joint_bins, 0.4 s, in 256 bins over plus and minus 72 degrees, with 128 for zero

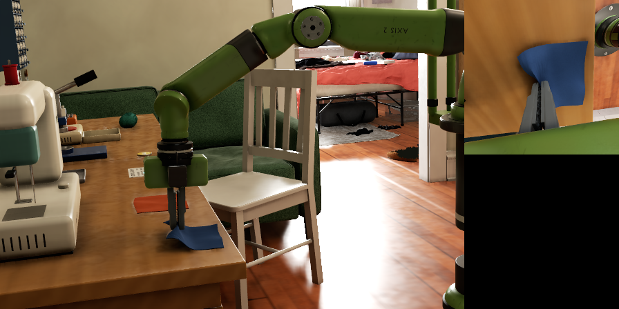R joints 6 78 43 -16 66 66, 584 -54 775, 6 3 -100, -100 2 -5, 3. Camera 688 1108 1152, -18 -96 -20, -98 19 -6

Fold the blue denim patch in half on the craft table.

134 107 176 180 77 105 4
